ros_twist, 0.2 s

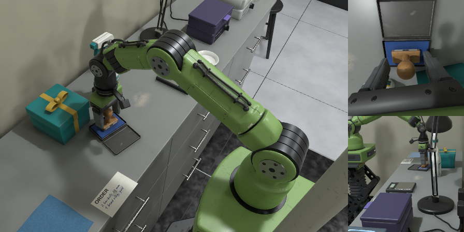R 535 -27 57, 0 0 -100, 7 100 0, 70. Camera 78 499 855, 26 -61 -75, -86 -50 11

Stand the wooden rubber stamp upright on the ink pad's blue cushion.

twist: {linear: {x: 0.001, y: 0.001, z: 0.009}, angular: {x: 0.00, y: 0.00, z: 0.00}}
gripper: {position: 0.070}
